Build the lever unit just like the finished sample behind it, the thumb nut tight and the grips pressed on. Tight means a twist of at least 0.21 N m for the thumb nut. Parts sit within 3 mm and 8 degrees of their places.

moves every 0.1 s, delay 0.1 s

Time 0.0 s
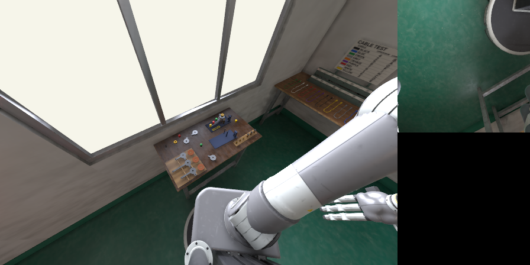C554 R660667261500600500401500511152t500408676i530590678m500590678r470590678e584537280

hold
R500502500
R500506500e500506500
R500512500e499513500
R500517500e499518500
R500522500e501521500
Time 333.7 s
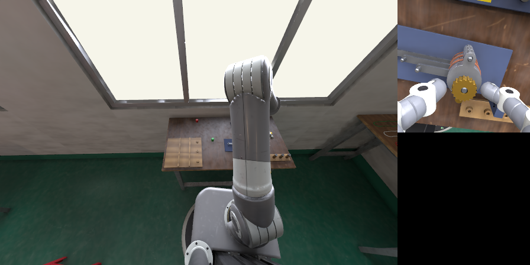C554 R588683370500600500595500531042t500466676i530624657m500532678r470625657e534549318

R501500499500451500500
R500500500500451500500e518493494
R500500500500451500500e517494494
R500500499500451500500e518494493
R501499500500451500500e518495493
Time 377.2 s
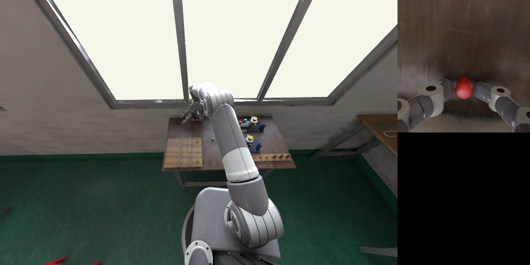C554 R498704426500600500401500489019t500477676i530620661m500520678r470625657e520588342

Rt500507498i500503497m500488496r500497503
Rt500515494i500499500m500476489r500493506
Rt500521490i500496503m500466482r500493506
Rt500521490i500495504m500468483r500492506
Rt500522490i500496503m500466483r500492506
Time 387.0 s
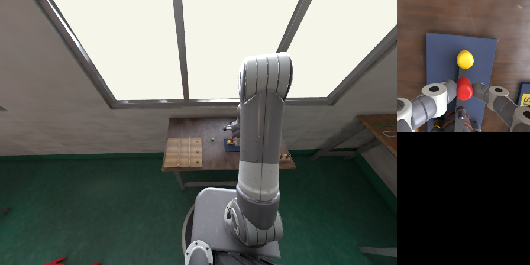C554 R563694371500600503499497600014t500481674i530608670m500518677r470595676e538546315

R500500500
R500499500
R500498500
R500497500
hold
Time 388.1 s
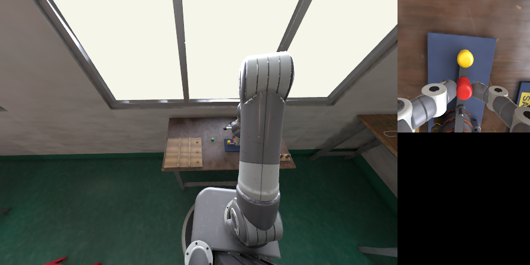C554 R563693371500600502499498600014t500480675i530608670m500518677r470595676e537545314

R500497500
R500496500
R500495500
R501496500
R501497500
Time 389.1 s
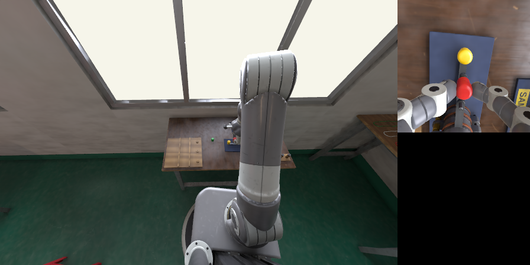C554 R563690371500600502499498600014t500480675i530608670m500518677r470595676e537544312

R500503500
R500504500
R500504500
R500504500
R500505500
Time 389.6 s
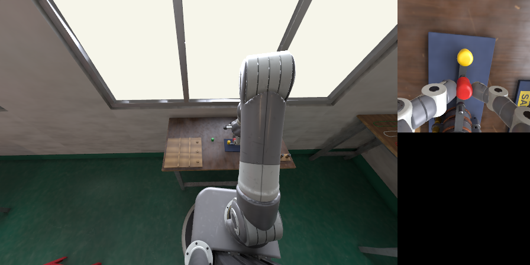C554 R563692371500600502500498600014t500480675i530608670m500518677r470595676e537545313

R500504500
R500503500
hold
R500501500
hold
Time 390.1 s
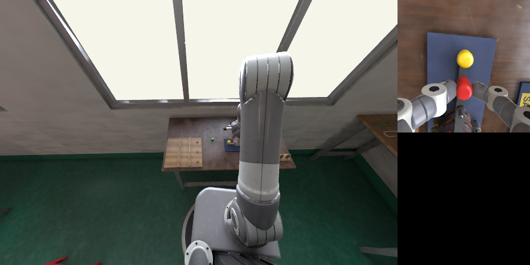C554 R563693371500600502499498600014t500480675i530608670m500518677r470595676e538546314

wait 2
R500501499
R500502499
R500503500
R500504500
R500505500
R500506500
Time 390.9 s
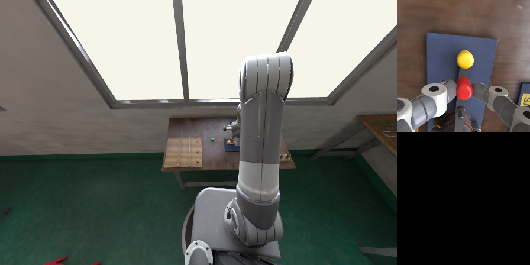C554 R563694371500600503499497600014t500480675i530608670m500518677r470595676e538546315

R500507500
R500508500
R500510500
R500511500
R500511500
hold
R500512500
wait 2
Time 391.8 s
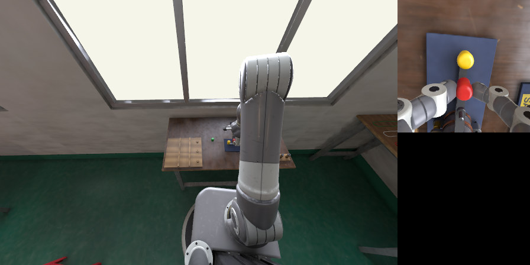C554 R563694371500600503499497600014t500480674i530608670m500518677r470595676e538546316

R500511500
hold
R500510500
R500508500
R500506500
R500505500
R500503500
R500501500
R500500500
R500499500
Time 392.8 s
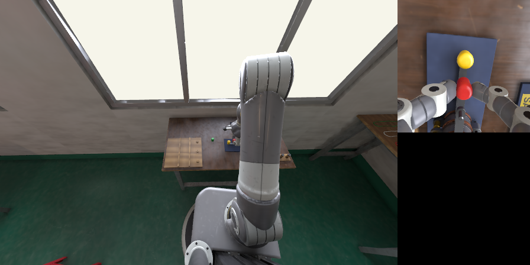C554 R563694371500600502499498600014t500480675i530608670m500518677r470595676e538546314

R500498500
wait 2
Rt500514495m500478491
Rt500500499m500499500
Rt500499500m500501500
Rt500498500m500502500
Rt500497499m500503499
Rt500492500i500505497m500508500r500508496
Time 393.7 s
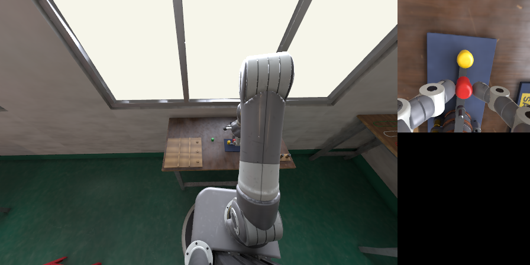C554 R563693371500600502499498600021t500477675i530608670m500521678r470595676e538545314

Rt500491500i500509494m500509500r500518490
Rt500494501i500511491r500520488
Rt500497501i500510492m500503500r500518488
Ri500509493r500513490
Rt500499500
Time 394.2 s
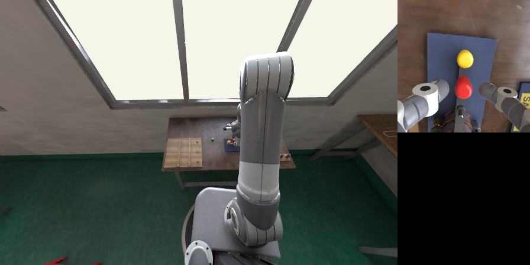C554 R563693371500600502499498600037t500469676i530622659m500529678r470620661e538545314

Ri500502498r500505496
Ri500502498
Ri500503497r500501499
Ri500504496
R500498500
R500495500r500503497
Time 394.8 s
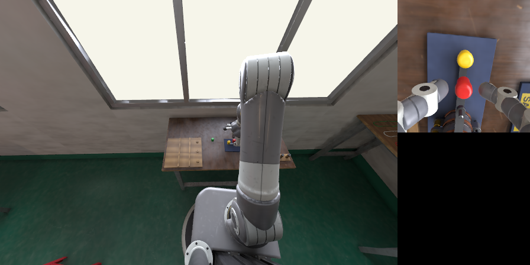C554 R563693371500600502499498600037t500468676i530622660m500529678r470622660e538545314

R500490499i500504496
R500484499
R492482502i500503497
R479485506
R466492509499500500500r500504496
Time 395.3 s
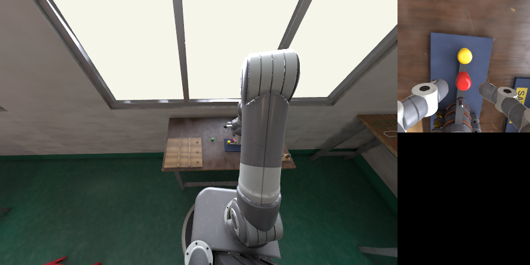C554 R560686371500600503499497600037t500468676i530621660m500529678r470622660e535542309

R457499511498500500500
R453505512i500503497
R452508513499500500500e472511508
R457514511
R466520509i500503497
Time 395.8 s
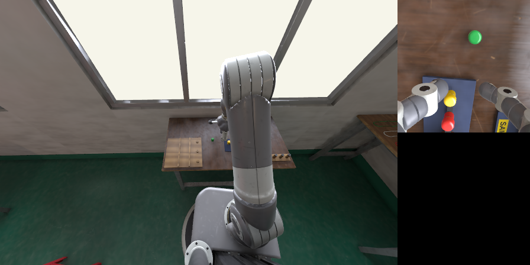C554 R536687378500600500500500600037t500468676i530620661m500529678r470622660e521547312

R477520506
R486515503
R493508501i500503497
R498503500
Ri500503497
